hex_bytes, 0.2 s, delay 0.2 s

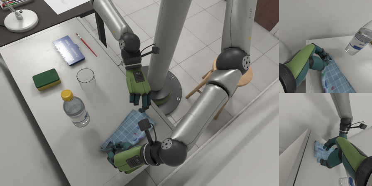R 40 624 301, -8 94 -33, 43 -27 -86, 40, tips 15 19 124, 24 74 126, 7 74 125, -9 40 66, -21 39 60. L -39 633 141, -36 77 53, 76 -8 64, 0, tips 15 -43 122, 23 -57 125, 6 -54 124, -10 -43 56, -22 -42 51. Camera 684, 6 87 48, 100 -6 0

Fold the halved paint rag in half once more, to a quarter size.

8077F480982289D99295B8008008008008008008008008008008008008008008007A87E48598207D3841FFF8048328198017D380C8037E681280281080F7FB80D80D
